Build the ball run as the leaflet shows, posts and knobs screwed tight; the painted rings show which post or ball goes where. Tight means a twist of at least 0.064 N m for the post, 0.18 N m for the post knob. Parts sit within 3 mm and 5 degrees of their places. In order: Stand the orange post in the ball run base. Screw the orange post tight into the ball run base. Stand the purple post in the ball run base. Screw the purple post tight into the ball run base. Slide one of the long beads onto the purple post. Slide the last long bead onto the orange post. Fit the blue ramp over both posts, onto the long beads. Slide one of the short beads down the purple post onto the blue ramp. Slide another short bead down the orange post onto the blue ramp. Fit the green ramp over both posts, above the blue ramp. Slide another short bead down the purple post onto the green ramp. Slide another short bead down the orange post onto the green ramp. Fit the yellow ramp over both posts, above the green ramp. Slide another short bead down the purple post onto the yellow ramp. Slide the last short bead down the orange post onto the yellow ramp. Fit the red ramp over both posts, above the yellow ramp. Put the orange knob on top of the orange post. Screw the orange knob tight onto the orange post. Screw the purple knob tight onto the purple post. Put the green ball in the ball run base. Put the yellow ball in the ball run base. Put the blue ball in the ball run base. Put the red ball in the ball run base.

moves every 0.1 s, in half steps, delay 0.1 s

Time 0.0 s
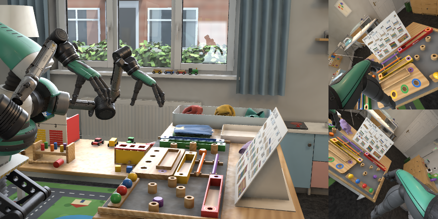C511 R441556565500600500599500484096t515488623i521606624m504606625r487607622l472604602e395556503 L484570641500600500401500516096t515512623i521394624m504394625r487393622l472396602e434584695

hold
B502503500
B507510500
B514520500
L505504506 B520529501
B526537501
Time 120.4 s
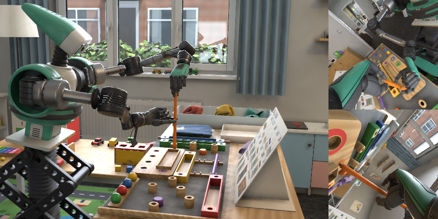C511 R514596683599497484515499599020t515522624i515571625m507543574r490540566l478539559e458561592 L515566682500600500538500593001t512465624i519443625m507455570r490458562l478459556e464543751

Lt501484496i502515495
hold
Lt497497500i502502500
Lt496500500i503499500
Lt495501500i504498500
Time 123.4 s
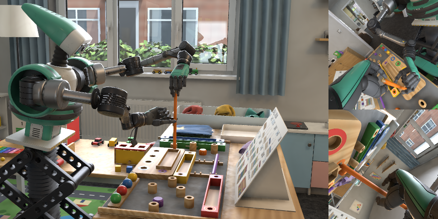C511 R514596683599497484515499599020t515522624i515571625m507543574r490540566l478539559e458561592 L515566682500600500538500593007t513469624i518438625m507455570r490458562l478459556e464543751

Lt502489498i500511498
Lt501485497i502515497
Lt498487497i502514496
Lt498487496
Lt498486496i503514495
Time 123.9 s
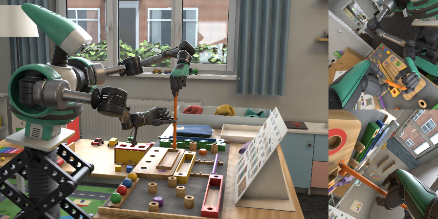C511 R513596683599497484515499599020t515522624i515571625m507543574r490540566l478539559e458561592 L515566682500600500538500593002t515466624i516442625m507455570r490458562l478459556e464543751

hold
Lt499485496i504514495
Lt499484496
Lt500484496
Lt502484496i500515494
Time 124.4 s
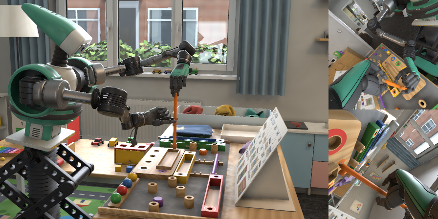C511 R514596683599497484515499599020t515522624i515571625m507543574r490540566l478539559e458561592 L515566682500600500538500593000t510464624i521443625m507455570r490458562l478459556e464543751

Li499515495
Lt497498500i503503500
Lt495500500i504500500
Lt495501499i505499499
Lt499503499i501496499
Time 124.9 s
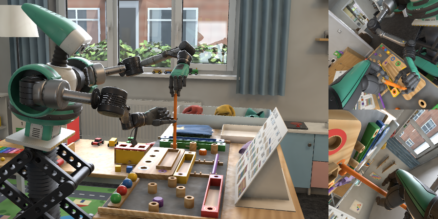C511 R514596683599497484515499599020t515522624i515571625m507543574r490540566l478539559e458561592 L515566682500600500538500593000t505463625i526445625m507455570r490458562l478459556e464543751

L503504502t505506500i495494500
Lt510506500i490494500
Lt511504500i490496500
Lt507499499i494501499
Lt504492498i499509498
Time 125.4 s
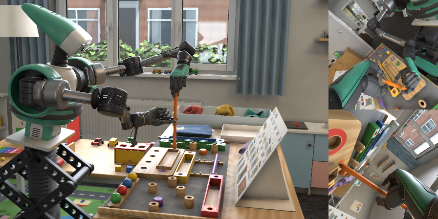C511 R514596683599497484515499599020t515522624i515571625m507543574r490540566l478539559e458561592 L515566682500600500538500593008t515469624i516438625m507455570r490458562l478459556e464543751

Lt502486497i502514497
Lt498486497i502515496
hold
Lt498486496i502514495
Li503514495
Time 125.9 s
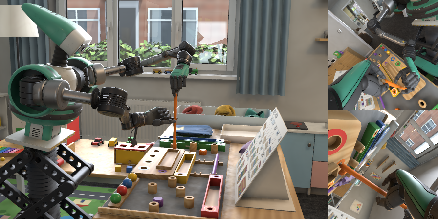C511 R513596683599497484515499599020t515522624i515571625m507543574r490540566l478539559e458561592 L515566682500600500538500593002t514466624i516442625m507455570r490458562l478459556e464543751

L504504501t499485496
Lt500485496i504514495
Lt500484496i503514495
Li502514495
Lt503484497i500514495
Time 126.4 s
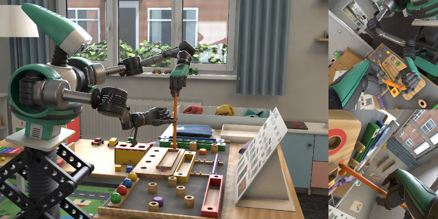C511 R514596683599497484515499599020t515522624i515571625m507543574r490540566l478539559e458561592 L515566682500600500537500593000t509464624i522444625m507455570r490458562l478459556e464543751

Lt497497500i502503500
Lt496500500i503500500
Lt496501500i504498500
Lt498502500i502497500
Lt503505500i498495500
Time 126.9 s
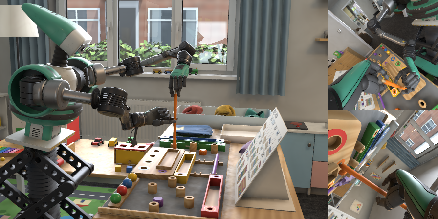C511 R514596683599497484516499599020t515522624i515571625m507543574r490540566l478539559e458561592 L515566682500600500538500593000t504463624i527444625m507455570r490458562l478459556e464543751

Lt509506500i492494500
Lt511506500i489495500
Lt509502499i492499499
Lt505495498i497506498
Lt502488497i501513497
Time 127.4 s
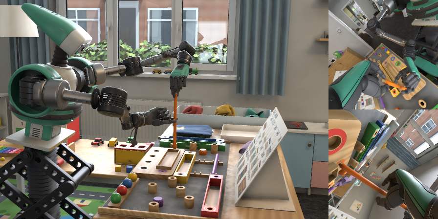C511 R514596683599497484515499599020t515522624i515571625m507543574r490540566l478539559e458561592 L515566682500600500538500593007t515469624i516439625m507455570r490458562l478459556e464543751

Lt501485497i502515497
Lt498486497i502514496
L503504502
Lt498486496
Lt499485496i504514495
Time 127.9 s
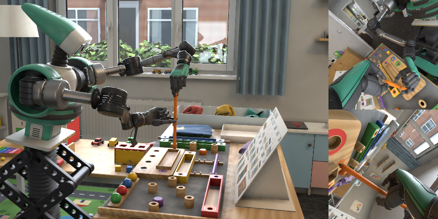C511 R513596683599497484515499599020t515522624i515571625m507543574r490540566l478539559e458561592 L515566682500600500538500593002t514466624i516443625m507455570r490458562l478459556e464543751

Lt499484496
Lt500484496
Lt502484496i501514495
Li500514495
Li499514495
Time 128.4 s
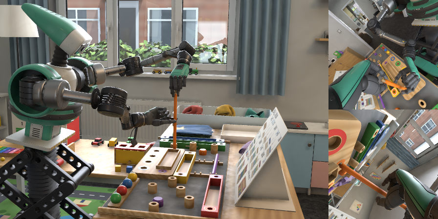C511 R513596683599497484515499599020t515522624i515571625m507543574r490540566l478539559e458561592 L515566682500600500538500593000t508463624i523445625m507455570r490458562l478459556e464543751

Lt497498500i502501500
Lt495501500i505499500
Li504498500
Lt500504499i500496499
Lt506506500i494494500
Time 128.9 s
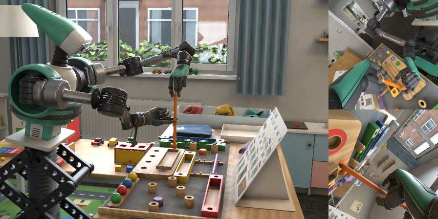C511 R514596683599497484516499599020t515522624i515571625m507543574r490540566l478539559e458561592 L515566682500600500538500593000t503464624i527444625m507455570r490458562l478459556e464543751

Lt511506500i490494500
Lt511504500i491496500
Lt507498499i495503499
Lt503490498i499510498
Lt501485497i502515497
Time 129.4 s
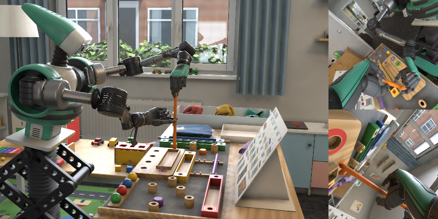C511 R514596683599497484515499599020t515522624i515571625m507543574r490540566l478539559e458561592 L515566682500600500538500593004t516467624i516441625m507455570r490458562l478459556e464543751

Lt498486497i502514496
Li502514495
Lt498486496i502514495
Li503514495
Lt498485496
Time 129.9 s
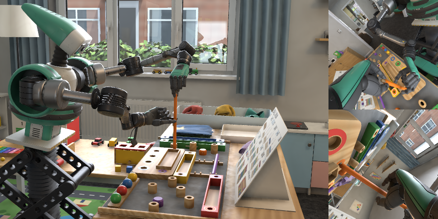C511 R513596683599497484515499599020t515522624i515571625m507543574r490540566l478539559e458561592 L515566682500600500538500593002t515466624i516442625m507455570r490458562l478459556e464543751

Lt498484496i503514495
Li503515495
Lt501484496
hold
Lt498498500i502502500
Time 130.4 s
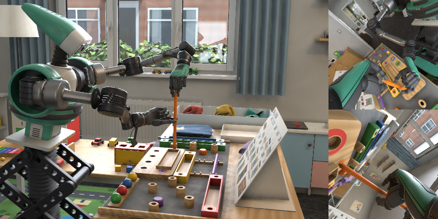C511 R514596683599497484515499599020t515522624i515571625m507543574r490540566l478539559e458561592 L515566682500600500538500593000t508463624i523445625m507455570r490458562l478459556e464543751

Lt496500500i504500500
Lt495501499i504499499
Lt498502499i501497499
L503504502t504505500i496494500
Lt509506500i491494500
